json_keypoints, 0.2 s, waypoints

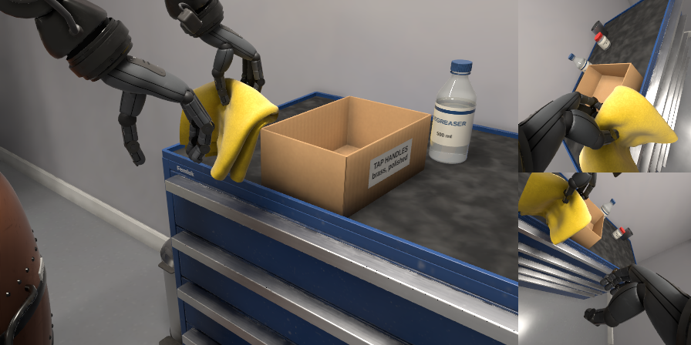R 428 -102 1082, 0 0 -100, 97 26 0, 45, tips 13 10 104, 17 68 105, 4 68 105, -10 69 102. L 510 128 1071, -8 -3 -100, -94 -33 9, 19, tips 10 -23 104, 17 -63 105, 5 -46 109, -11 -45 103. Camera 502 -615 1293, 5 90 -43, 100 -6 -2
{"right": {"points": [428.3, -101.5, 1201.6, 396.6, -110.2, 1081.6, 459.7, -93.3, 1081.5], "thumb": [12.7, 10.1, 104.2], "index": [17.4, 68.0, 105.1], "middle": [3.6, 68.3, 105.1], "ring": [-10.4, 68.9, 102.3]}, "left": {"points": [520.7, 131.4, 1190.1, 492.3, 121.9, 1072.3, 528.7, 134.6, 1068.9], "thumb": [10.3, -23.0, 104.2], "index": [17.3, -62.5, 105.1], "middle": [5.1, -46.1, 109.1], "ring": [-11.1, -45.4, 102.9]}}

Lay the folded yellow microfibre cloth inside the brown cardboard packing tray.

{"right": {"points": [428.3, -101.4, 1201.5, 396.6, -109.9, 1081.6, 459.5, -93.1, 1081.5], "thumb": [12.6, 9.9, 104.4], "index": [17.4, 68.1, 105.1], "middle": [3.8, 68.2, 105.1], "ring": [-10.0, 68.6, 101.9]}, "left": {"points": [546.1, 102.2, 1186.5, 526.1, 91.7, 1068.0, 547.0, 103.1, 1065.9], "thumb": [13.8, -40.4, 98.8], "index": [17.4, -62.9, 105.1], "middle": [3.9, -33.0, 102.3], "ring": [-10.9, -44.2, 102.4]}}
